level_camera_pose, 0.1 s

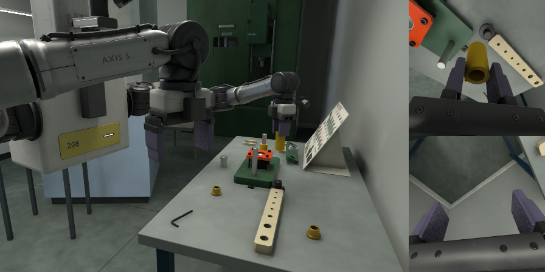R -39 150 484, 0 100 0, 75 0 66, 94. L 277 242 986, 0 100 0, 21 0 -98, 34. Base. Camera 1288, 0 26 97, 100 -1 0
R490538371500600500575500566094 L569560496500600500521500402034 B500500500

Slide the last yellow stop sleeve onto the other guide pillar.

R490537371 L559559505500600500521500402000
